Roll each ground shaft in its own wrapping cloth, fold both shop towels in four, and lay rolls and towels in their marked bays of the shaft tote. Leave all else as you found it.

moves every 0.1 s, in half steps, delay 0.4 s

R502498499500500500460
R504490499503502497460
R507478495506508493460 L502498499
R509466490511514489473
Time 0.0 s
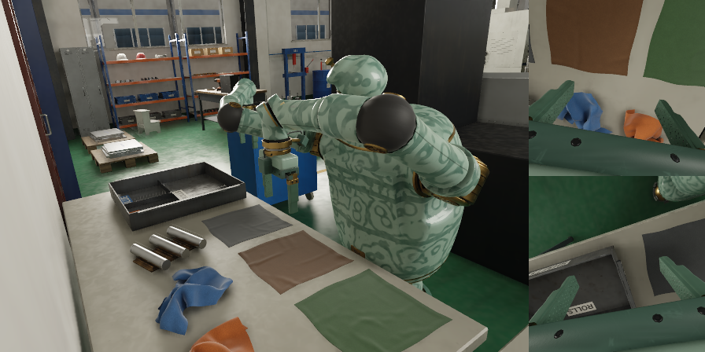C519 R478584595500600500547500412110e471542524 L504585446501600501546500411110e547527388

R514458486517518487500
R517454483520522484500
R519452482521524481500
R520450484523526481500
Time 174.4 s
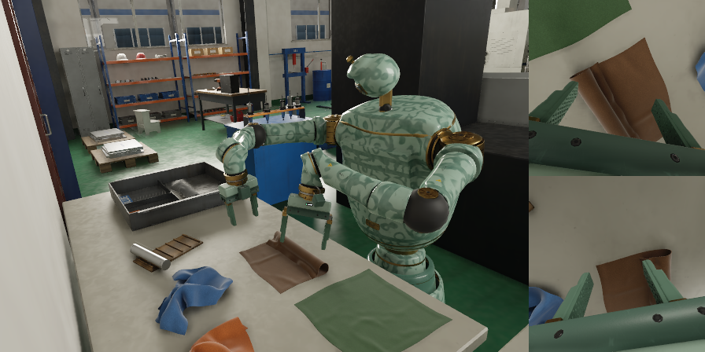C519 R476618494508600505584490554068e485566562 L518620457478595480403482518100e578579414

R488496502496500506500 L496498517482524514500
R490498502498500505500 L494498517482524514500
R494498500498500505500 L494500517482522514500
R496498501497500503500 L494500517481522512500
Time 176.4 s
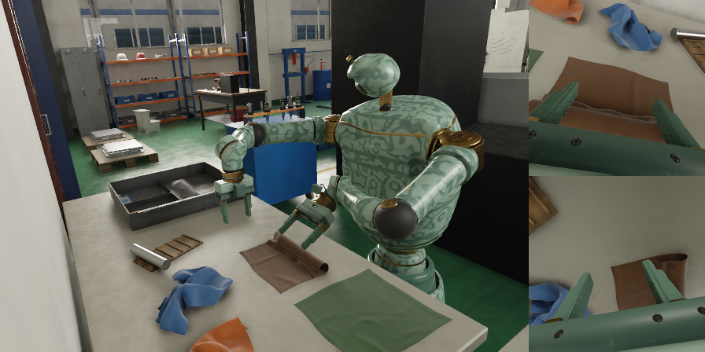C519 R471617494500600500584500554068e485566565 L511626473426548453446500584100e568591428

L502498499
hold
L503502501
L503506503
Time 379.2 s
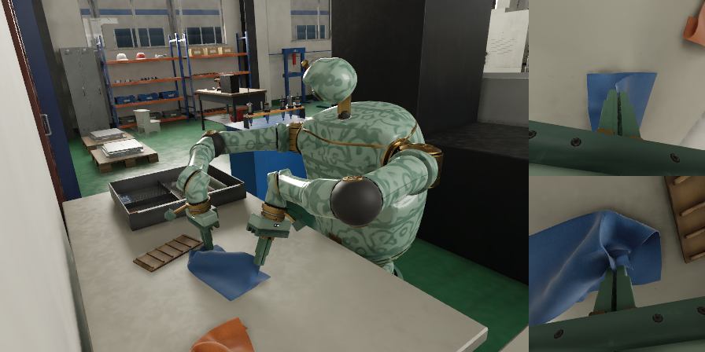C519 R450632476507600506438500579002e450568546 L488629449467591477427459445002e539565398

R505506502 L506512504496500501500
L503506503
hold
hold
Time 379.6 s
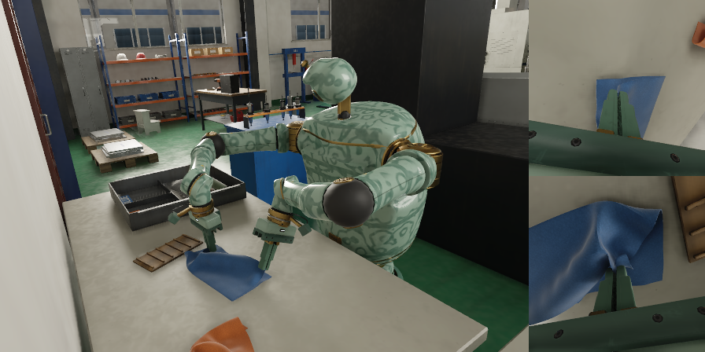C519 R452635478507600506437500578002e449570547 L490634451464589472430455445002e536566400

R503500501 L503502503
R503504503 L508506503
R506504504 L508508505
R506504504 L508508505500498500500
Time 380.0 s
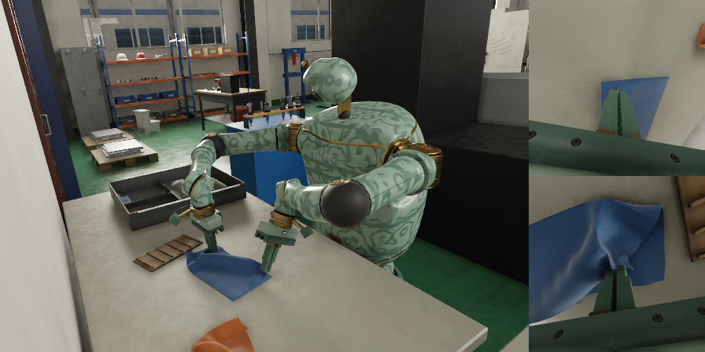C519 R453636478507600506437500578002e449570547 L491636451464588471430453446002e535567401

R506504504 L508508505
R503504503e500512504 L508508505
R503502501
hold
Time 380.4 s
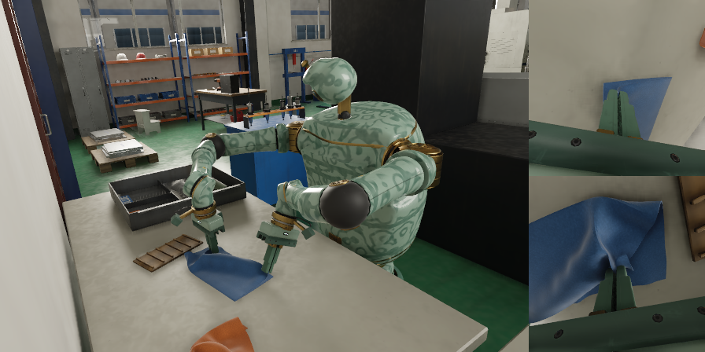C519 R453636478507600506437500578002e449571547 L492637452464588471430453445002e534568402

hold
R501498502500498500520 L500500500500500500514
L500500500500500500512
hold
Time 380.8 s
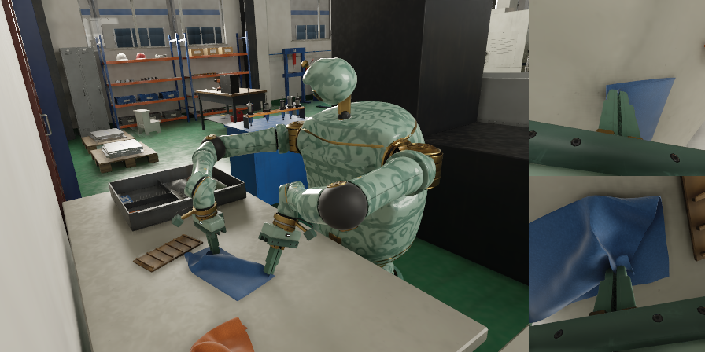C519 R454637479507600506437500578002e449572548 L493638452464588470431453445002e534569402

hold
hold
hold
hold
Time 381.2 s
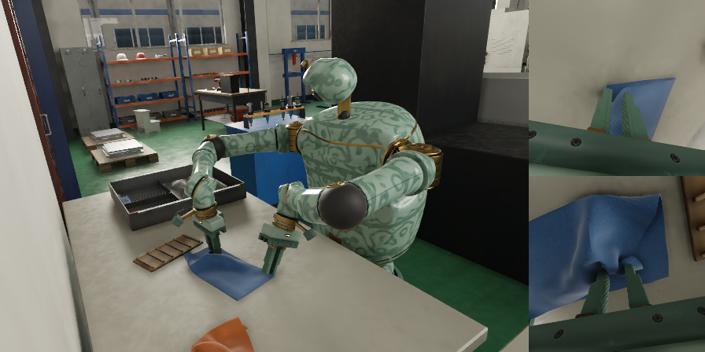C519 R454637479507600506437500577022e449572548 L493638452464588470431453445014e534569402

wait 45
R501492502500500500518 L503492503500500500526
R500484504 L507484506
R498476507 L509476507
R498470507 L509470507
R498466505499502503500 L506466504504500494500
R497466503497502503500 L505464502507500491500
R494468502497500503500 L506464498508500488500
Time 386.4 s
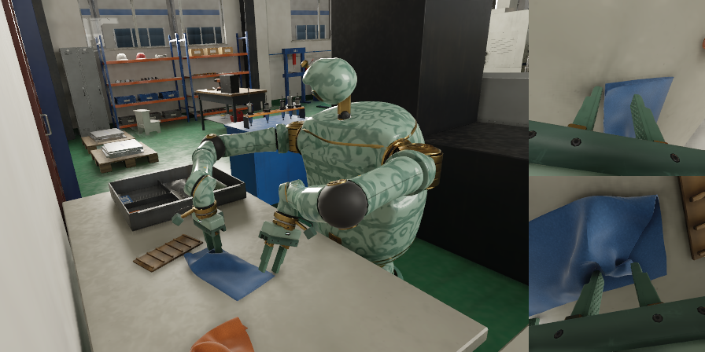C519 R454636479507600506437500577040e449571548 L494637453464589470431453445040e534567403

R494468500497500503500 L505464496508500488500
R493470498498500505500 L503464492510500488500e523488481
R490470497498500505500 L503462490510500488500
R490472495498500505500 L502462489510500488500
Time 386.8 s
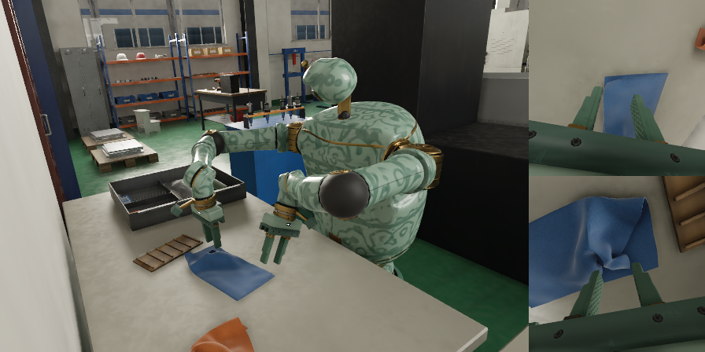C519 R453629480506600504437500578040e449568550 L495630454467590473429457444040e535562402

R487474494497500503500 L499464487508502488500
R489476494497500503500 L499468485509500490500
R492482495497500503500 L498472484507500491500
R492486497 L497478486506500493500
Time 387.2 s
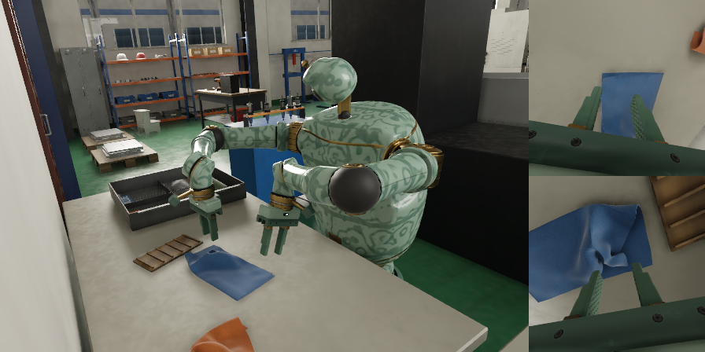C519 R451623480503600502437500578040e449564551 L496623452475595479426468441040e539558398

R492490497 L496484491502500495500
L499492496501500497500
hold
hold
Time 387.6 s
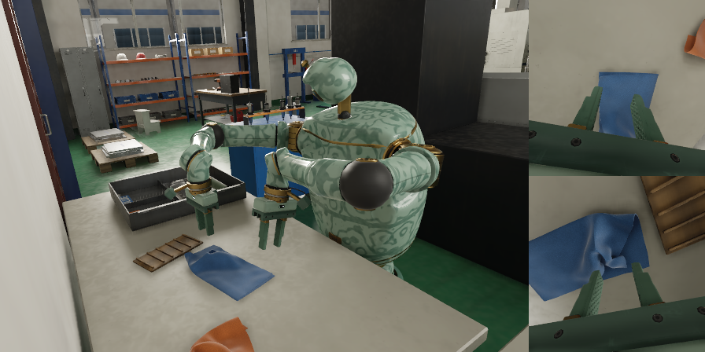C519 R449619479501600500437500578040e449561551 L495616449483597485423477440040e543555396

R503502503499502503460 L498506501502498499500
R507508506 L492512501501498497500
R510514509500500500500 L488520502502498495500
R512520510 L486524503504496494500
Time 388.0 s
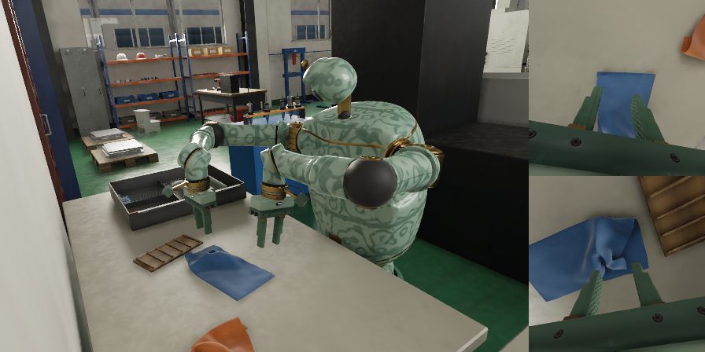C519 R448617478500600500437500578040e449561551 L495614448485598487423480440040e544555395

R513524512 L485528501507496495500
R515526511500498500500 L484530504507496495500
R513526512 L484530504504496494500
R512528510 L484530504504494494500
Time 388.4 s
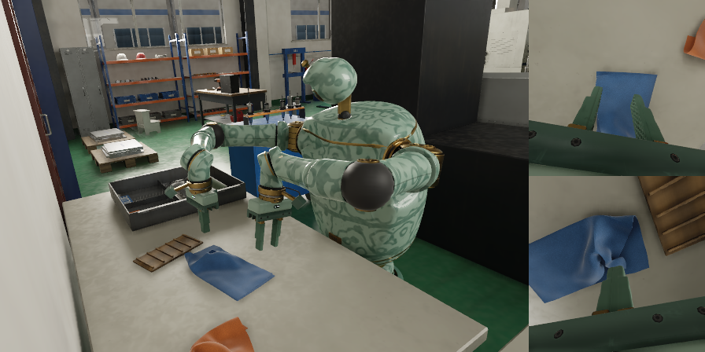C519 R449619479499600500438500578000e449562552 L493617448487598488423482439040e543556396

R512528510 L486532503506494493500
R512528508 L489532504506496493500
R510528509500498500500 L489532504507496495500
R510530509 L489534504507494495500
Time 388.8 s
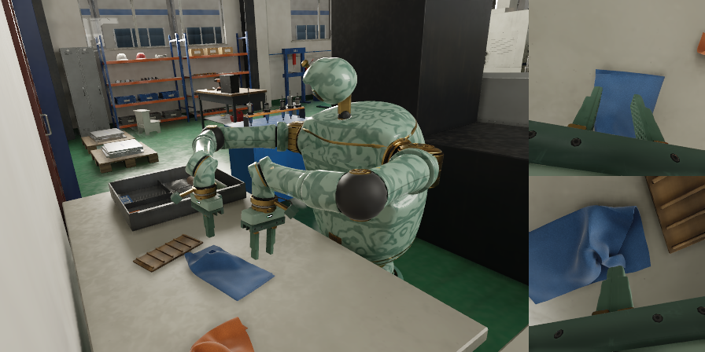C519 R451625481499600500437500578000e449565554 L490623449492599492424488436040e540561397

R509530507 L489534504505496496500
R508532505 L489532504503498497500
R508528505 L491530505501498497500
R508524503 L495524504502498499500
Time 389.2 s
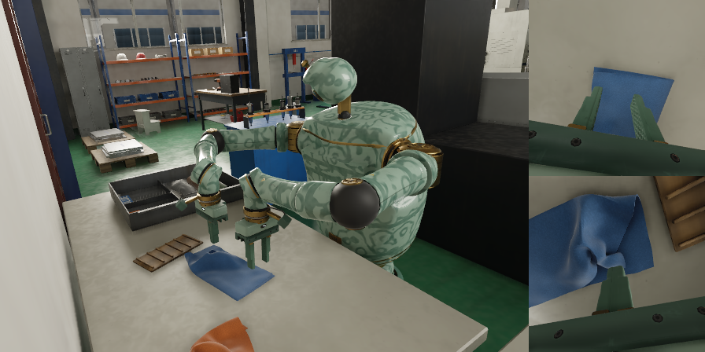C519 R454631483500600500436500577000e449569556 L487630449497600496426495432040e538567398

R505516502 L497518503502498499500
R503512503 L496512501
hold
hold
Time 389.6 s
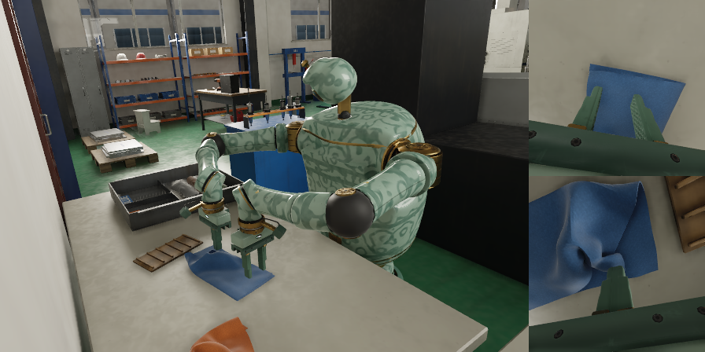C519 R455637485500600500436500577000e449572556 L485637450500600498428499431040e536572400

hold
hold
hold
L500500500
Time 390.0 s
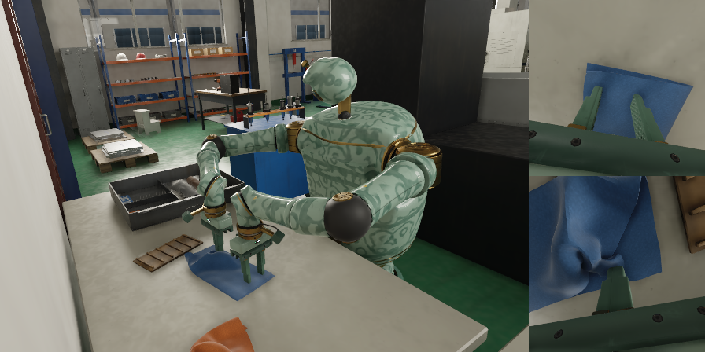C519 R456640485500600500436500577000e449574557 L484640451501600499429500430040e535574401

L502502499
L503504501
L501506502
hold
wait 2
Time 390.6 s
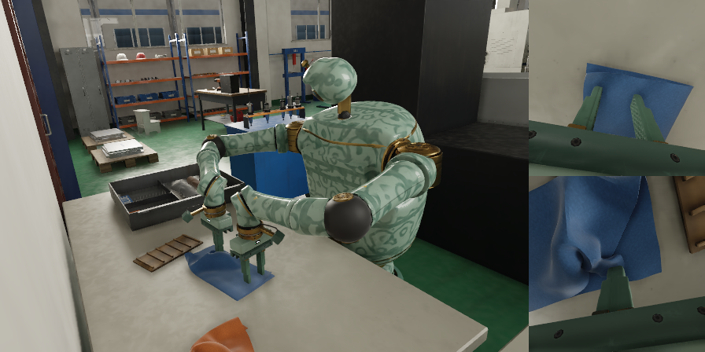C519 R456640485500600500436500577000e449574557 L484640451501600499429500430040e535574401

L502504499500500500500
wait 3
R500500500
R500502500
hold
R500502500
R498502505
R496502512
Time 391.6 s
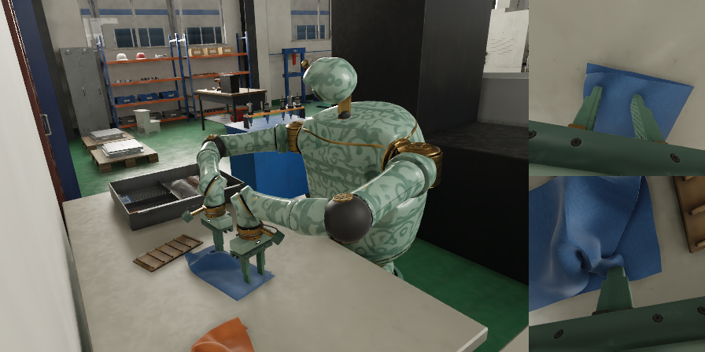C519 R456640485500600500436500577000e449574557 L484640451501600500429500430040e536575401

R493502516
R491502516
R493502516
R493502516
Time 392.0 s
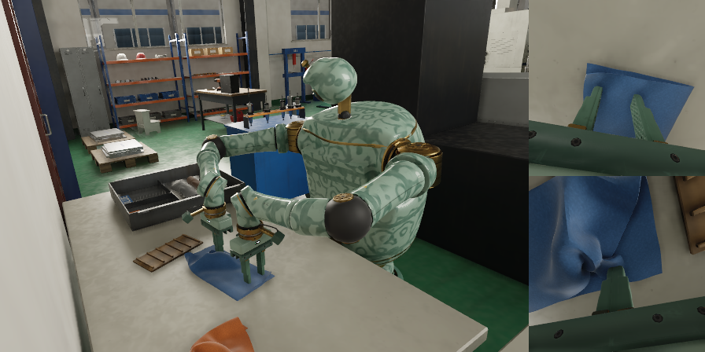C519 R456641485500600500436500577000e449574557 L484640451501600500429500430040e536575401

R492502518
R492502518
R493502516
R493502516
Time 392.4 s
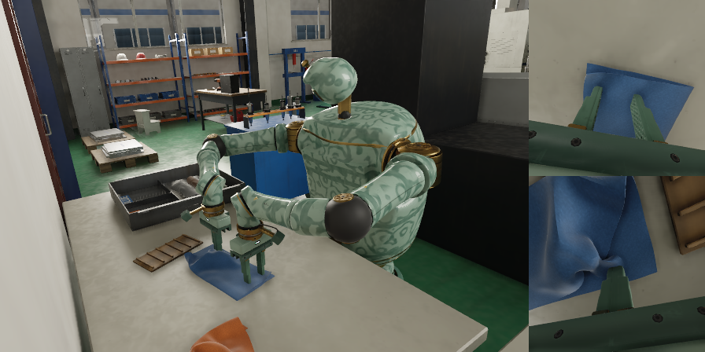C519 R454641488500600500436500577000e449574560 L484640451501600500429500430040e536575401

R492502518
R492502518
R491502516
R493502516
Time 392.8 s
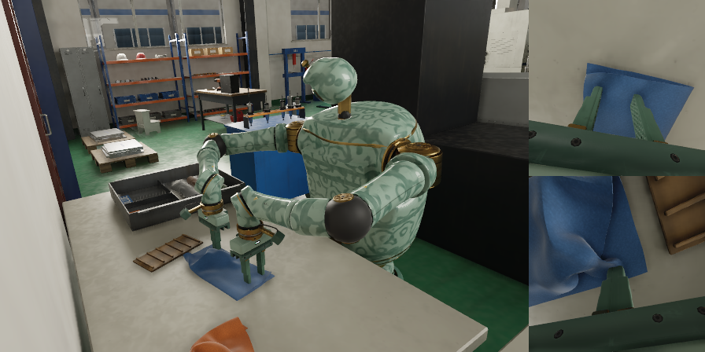C519 R453641491500600499436500577000e449574563 L484640451501600500429500430040e536575401

hold
hold
R499502503
hold
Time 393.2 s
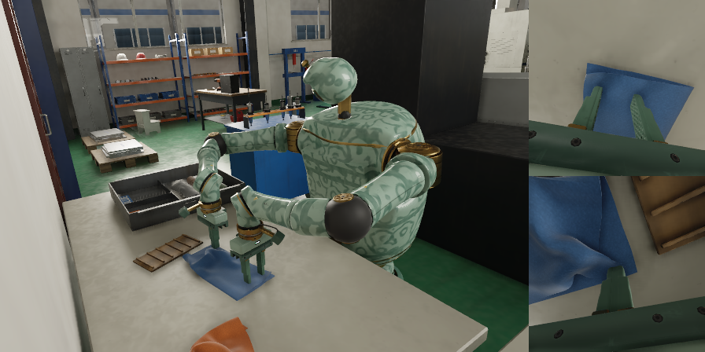C519 R451641494500600499436500577000e449574567 L484640451501600500429500430040e536575401

hold
R498502505
R497502510
R496502512
R495502510
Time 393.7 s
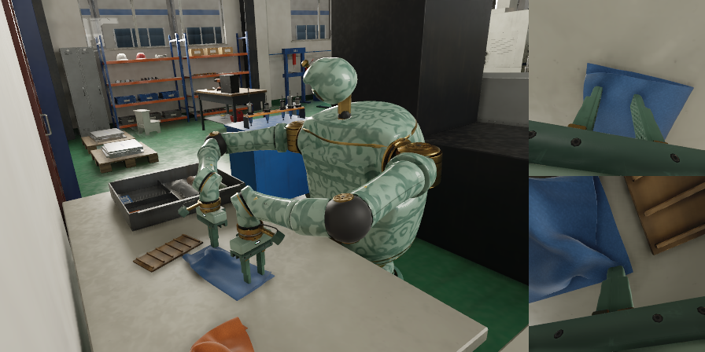C519 R451641496500600500436500577000e449574568 L484640451501600500429500430040e536575401

hold
hold
R499500503
hold
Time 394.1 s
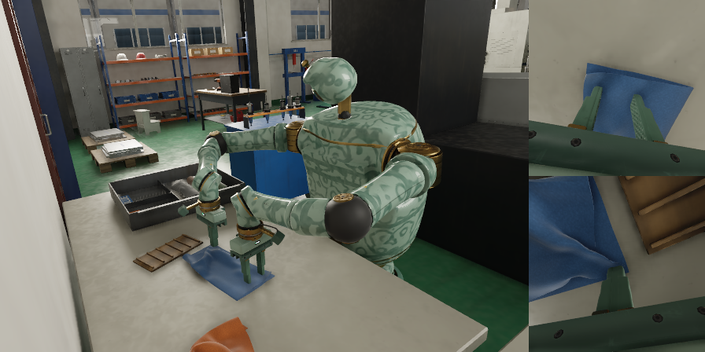C519 R450641497500600500436500577000e449573569 L484640451501600500429500430040e536575401

R500498500500500500500
R500492500
R500484500
R499474498
R499470496
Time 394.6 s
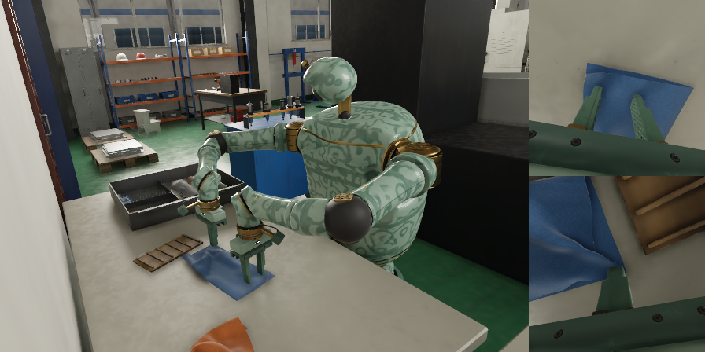C519 R450641498500600500436500577000e449573570 L484640451501600500429500430040e536575401

R497476493
R495484487
R493490477500496500500
R492492467
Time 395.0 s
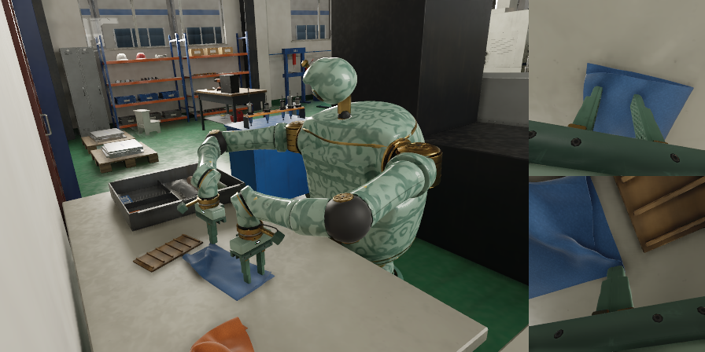C519 R449638498500600500436500577000e449572570 L484640451501600500429500430040e536575401

R489494459502496499500
R487494456502496499500
R486496458500496500500
R486498465498496501500
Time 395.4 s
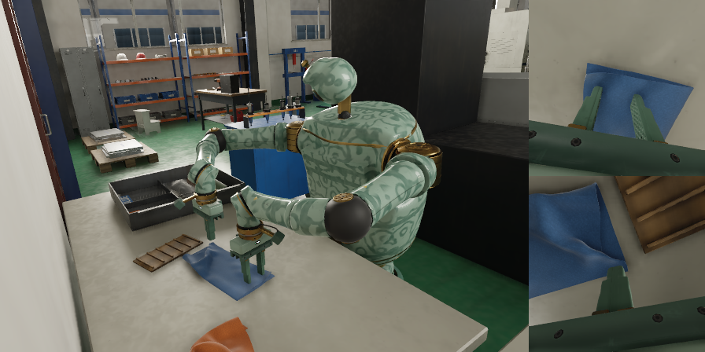C519 R448634495500600500435500576000e449570567 L484640451501600500429500430040e536575401

R490506474500494500500
R493512481500494500500
R495516487500494500500
R497514493
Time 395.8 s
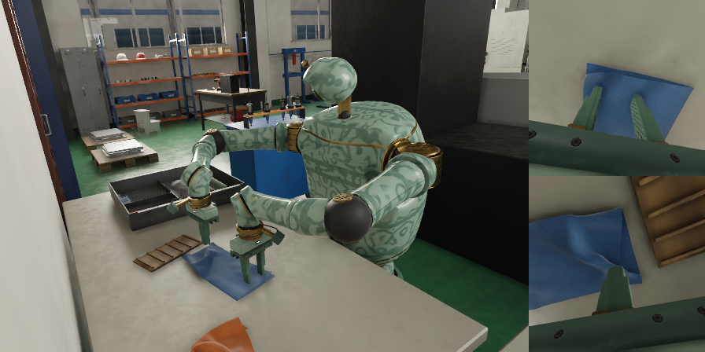C519 R445633486500600501433500574000e449569558 L484640451501600500429500430040e536575401

R499508496498498501500
hold
hold
hold
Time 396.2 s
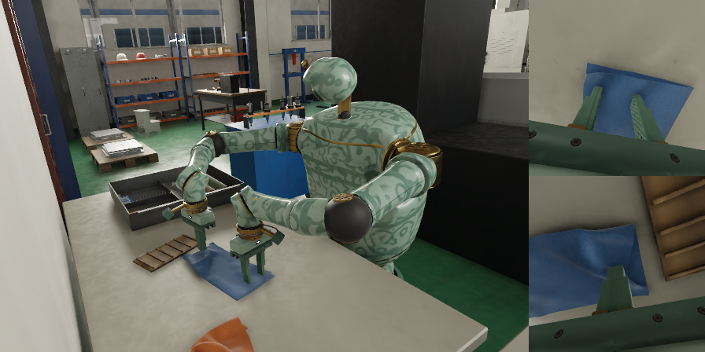C519 R444635482501600501430500571000e449570553 L484640451501600500429500430040e536575401

R501504502
R501510502
R501512504
R501512504
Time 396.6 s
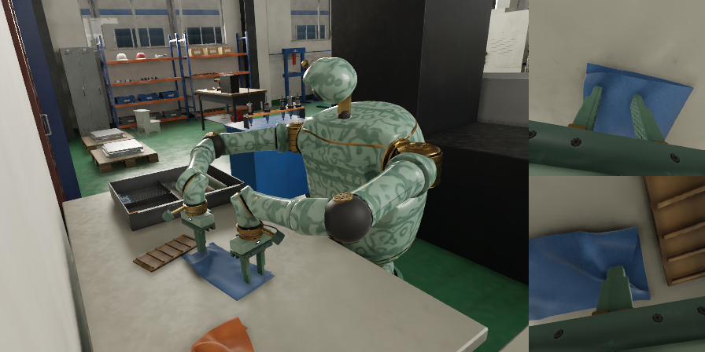C519 R443636481500600500429500571000e449571553 L484640451501600500429500430040e536575401

R501512502
R501512502
hold
R501502502
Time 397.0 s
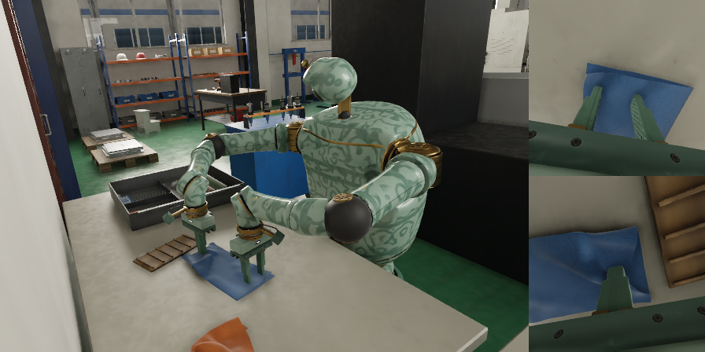C519 R443638482501600500429500571000e449572553 L484640451501600500429500430040e536575401

hold
hold
hold
R502502499
